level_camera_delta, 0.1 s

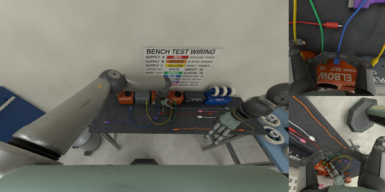R 396 544 213, -17 98 5, -58 -6 -81, 15, tips 0 -17 129, 23 100 131, 0 16 131, -23 96 135. L 122 672 439, 4 98 20, -100 3 2, 0, tips 0 11 128, 23 -102 130, 0 -6 130, -23 -103 128. Base. Head 0 51. Camera 707, 0 78 63, 100 0 0

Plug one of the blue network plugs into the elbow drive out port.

R500500500500500500500t500500501i500503497m500500500r500504496 L500500499500500500520t500509501i500498498m500486501r500501501 B500500500 E500499
